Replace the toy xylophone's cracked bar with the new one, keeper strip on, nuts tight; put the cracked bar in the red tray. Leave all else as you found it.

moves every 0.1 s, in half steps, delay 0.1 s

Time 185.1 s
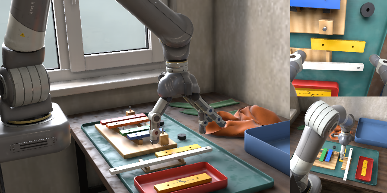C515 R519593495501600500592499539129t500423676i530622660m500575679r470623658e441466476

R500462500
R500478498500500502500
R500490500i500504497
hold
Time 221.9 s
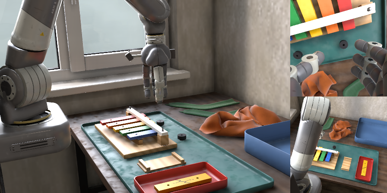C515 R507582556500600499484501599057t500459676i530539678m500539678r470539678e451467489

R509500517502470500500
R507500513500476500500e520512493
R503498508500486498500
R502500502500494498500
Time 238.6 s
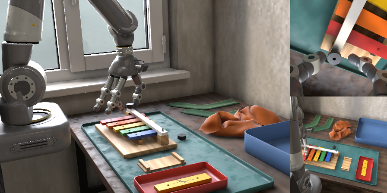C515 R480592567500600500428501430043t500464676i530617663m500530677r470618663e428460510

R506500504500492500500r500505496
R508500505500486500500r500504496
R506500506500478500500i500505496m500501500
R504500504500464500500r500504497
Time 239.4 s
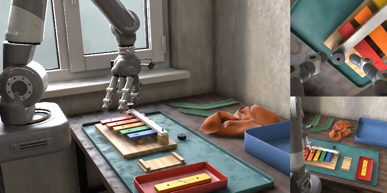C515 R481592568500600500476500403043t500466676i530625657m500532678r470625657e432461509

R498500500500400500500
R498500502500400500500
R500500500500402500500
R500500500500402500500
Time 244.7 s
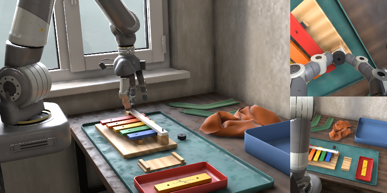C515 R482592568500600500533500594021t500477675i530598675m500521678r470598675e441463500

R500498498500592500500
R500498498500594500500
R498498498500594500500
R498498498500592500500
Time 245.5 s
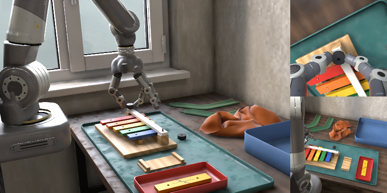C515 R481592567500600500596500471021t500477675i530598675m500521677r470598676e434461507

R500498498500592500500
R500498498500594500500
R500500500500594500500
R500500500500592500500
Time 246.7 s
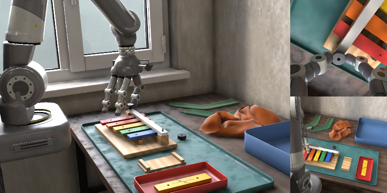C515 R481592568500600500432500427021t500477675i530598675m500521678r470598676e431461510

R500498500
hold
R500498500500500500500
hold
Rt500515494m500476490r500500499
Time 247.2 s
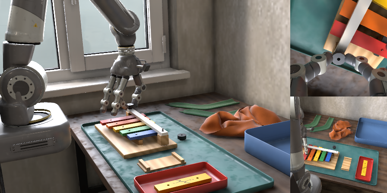C515 R481592568500600500428500430021t500477675i530598675m500521677r470598676e431461510

Rt500506498m500490497r500500499
Rt500499500m500501500r500501500
Rt500498500m500502500r500501500
Rt500497500m500503500
Rt500496500m500503500
Rt500492500i500511494m500508500r500511494
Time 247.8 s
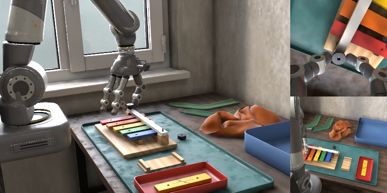C515 R481592568500600500428500430027t500474676i530598675m500524678r470598675e431461510

Ri500516490m500507500r500516490
Ri500515490m500505500r500519487
Ri500513491r500515488
R500500500500498500500i500512490r500511491
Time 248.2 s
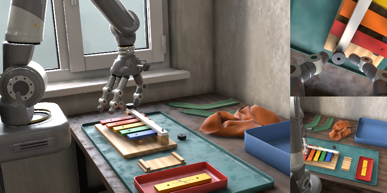C515 R481592568500600500428500430041t500467676i530613666m500531678r470615665e431461510

R500500500500482500500r500507494
R500500500500462500500i500504496
R500498500500436500500i500503497
R500498500500412500500i500503497r500501499
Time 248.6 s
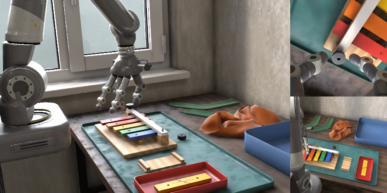C515 R481592568500600500444500417042t500467676i530619662m500531678r470624658e431461510

R500500500500402500500
R500502500500400500500i500503497e511500493
R500500500500400500500i500504497
R500500500500402502500
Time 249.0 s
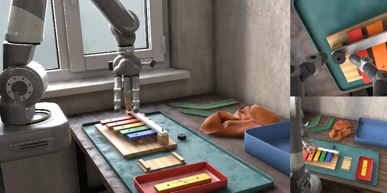C515 R481592568500600500516500401042t500467676i530616664m500531678r470624657e432461508

R498500500500402502500
R500500500500400500500i500505496
R500500500500400500500i500505496
R500500500500402500500
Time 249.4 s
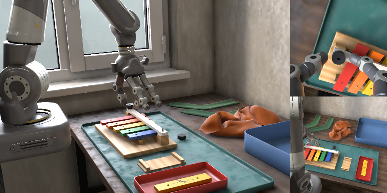C515 R481592568500600500580500440042t500467676i530621660m500531678r470624657e434461508

R500498500500402500500e509502489
R500498498500402500500i500502498
R500500498500400500500
R498500500500400500500
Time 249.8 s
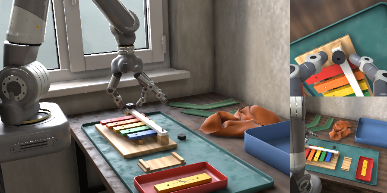C515 R481591567500600500600500502042t500467676i530623659m500531678r470624657e435461506

R500500500500400500500i500503497
R502500498500402502500e521504485
R500500500500402502500
R500500500500400500500
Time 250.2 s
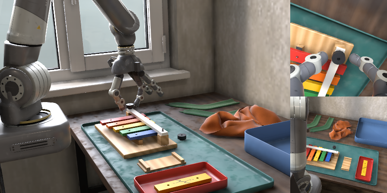C515 R482592567500600500563500578042t500467676i530622659m500531678r470624657e439462503

R500500500500400498500e526508478
R500500500500402500500
R502500498500402500500
R500500500500402500500
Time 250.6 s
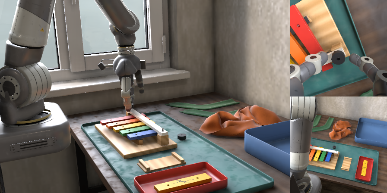C515 R482592568500600500491500600042t500467676i530622659m500531678r470624657e445464497

R500500500500402500500
R502500500500400500500e544522467
R500500500498402500500
R498500500500402500500
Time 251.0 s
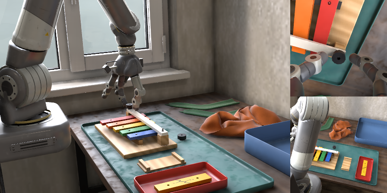C515 R482592568500600500431500572042t500467676i530622659m500531678r470624657e451467492

R500500500500402500500
R500500500500402500500
R500500502500418500500
R500500500500440498500
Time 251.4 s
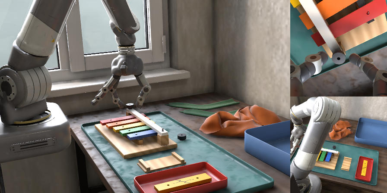C515 R481591568500600500400500496042t500467676i530622659m500531678r470624657e462474484

R500500500500466498500
hold
hold
hold
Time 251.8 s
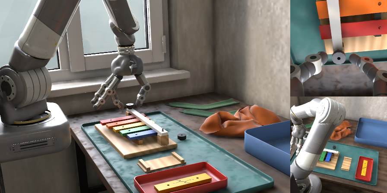C515 R481592568501600500403501475042t500467676i530622659m500531678r470624657e463475483

hold
Rt500504500i500502498m500496500
Rm500495500
Rt500505500m500495500
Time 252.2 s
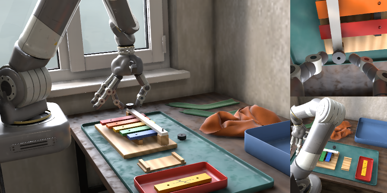C515 R481591568501600500403501475037t500469676i530622660m500529678r470624657e463475483

Rt500504500i500503497m500495500
Rt500504500m500495500
Rt500504500m500495500
Rt500504500m500495500
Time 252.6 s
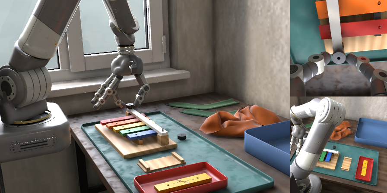C515 R481591568501600500403501475028t500473676i530621660m500524678r470624657e463475483

Rt500504500m500499500
Rt500504500
Rt500505498i500502498m500489496r500498502
Rt500512495i500499501m500477491r500495504
Rt500517493i500495504m500469487r500493506
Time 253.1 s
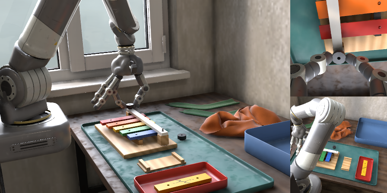C515 R481592568500600500403501475022t500476675i530620661m500522678r470623658e463475483

R500500500500502500500t500517493i500493505m500471487r500492506
R500498500500520500500t500517493i500492506m500471487r500492506
R500498500500542500500i500492506r500492506
R500500500500566500500i500492505r500492505
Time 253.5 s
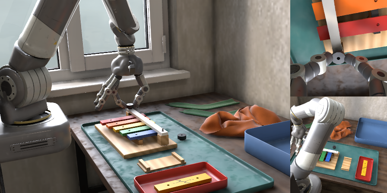C515 R481592568500600500400500491021t500477675i530612668m500521678r470613666e462474484

R500500500500584500500i500495503r500492505e473480520
R500500500500592500500r500492505
R500500498500592500500i500496502r500492505
R500500498500594500500i500495503r500492504
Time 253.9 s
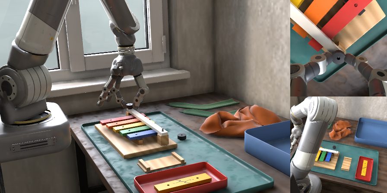C515 R481592568500600500412500548021t500477675i530606671m500521678r470605671e457470488

R500500498500594500500i500495503r500491504
R500498498500592500500i500496502
R500498498500592500500
R498500500500594500500
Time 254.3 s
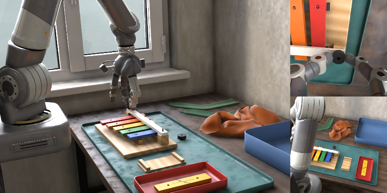C515 R482592568500600500474500597021t500477675i530600674m500521678r470595675e446464497

R498500500500594500500i500498501r500499501
R498500500500592500500
R498500500500592500500
R498498500500592500500e483496513
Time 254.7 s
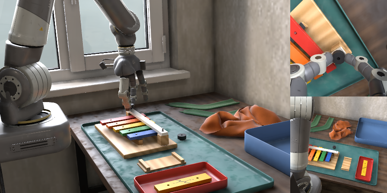C515 R482592568500600500545500590021t500477675i530598675m500521678r470595676e439462502

R498498500500594500500
R500498500500594500500
R500498502500592500500
R500498500500592500500
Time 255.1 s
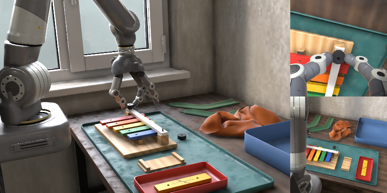C515 R481592567500600500589500546021t500476675i530598675m500521678r470594676e437462504

R500498500500592500500
R500498502500594500500
R500498502500594500500
R500498502500592500500
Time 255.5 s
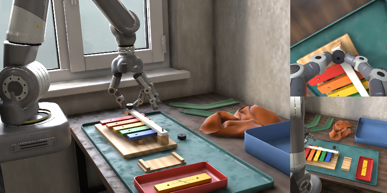C515 R481592567499600500594500467021t500477675i530598675m500521678r470594676e434461507

R500498502500592500500
R500500502500594498500
R500500502500594498500
R500498500500592500500
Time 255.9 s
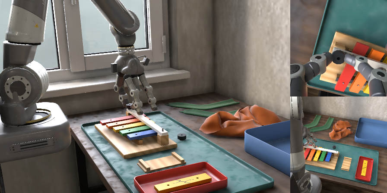C515 R481592568500600500549500413021t500477675i530598675m500521678r470594676e432461509

R502498500502592500500
R502498500500592500500e500500498
R500498500500592500500
R502498500500594500500
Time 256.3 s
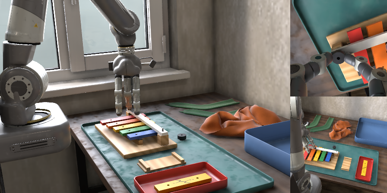C515 R481592568500600500481500402021t500477675i530598675m500521678r470594676e432461509

R500498500500590500500
R500498500500574500500
R500498500500552500500
R500498500500528500500
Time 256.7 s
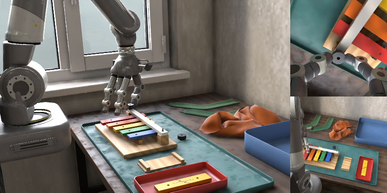C515 R481592568500600500431500427021t500477675i530598675m500521678r470594676e431461510

hold
hold
hold
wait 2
R500496498
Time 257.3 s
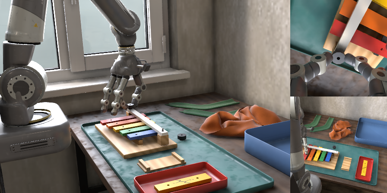C515 R481592568500600500428500430021t500477675i530598675m500521678r470594676e431461510

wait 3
Rt500509497m500485495
Rt500499500m500499500
Rt500499500m500501500
Rt500498500m500503500
Rt500497499m500503499
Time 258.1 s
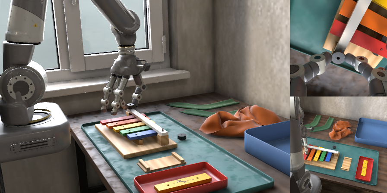C515 R481591568500600500428500430025t500474676i530598675m500522678r470594676e431461510

Rt500492500i500508496m500509500r500509496
Rt500492500i500516491r500519490
Rt500495500i500516490r500523486
Rt500498501i500512492r500519487
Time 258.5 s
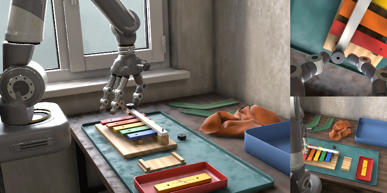C515 R481591568500600500428500430037t500469675i530605672m500529678r470603673e431461510

Ri500509493
R500500500500488500500i500509493r500507494
R500500500500468500500i500508493
R500500500500444500500
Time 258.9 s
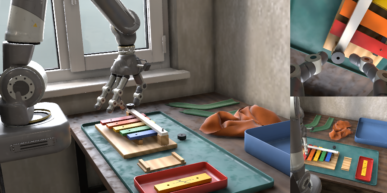C515 R481591568500600500431500428042t500466676i530619662m500531678r470622660e431461510

R500500500500422500500i500503497r500503497
R500500500500410500500i500503497
R500500500500406500500r500504496
R500498498500404500500i500504496
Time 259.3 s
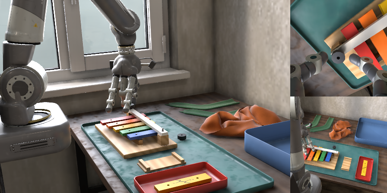C515 R481591568500600500488500401042t500466676i530622660m500531678r470622660e431461509

R500498500502402500500e507500490
R500500500502402500500
R500502500500402500500
R498500502500400500500
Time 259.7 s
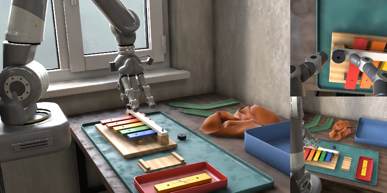C515 R481591567500600500559500420042t500466676i530622659m500531678r470622660e433461508

R500500500500400500500
R500500498500402500500
R500500500500402500500
R500498500500400500500e511502489
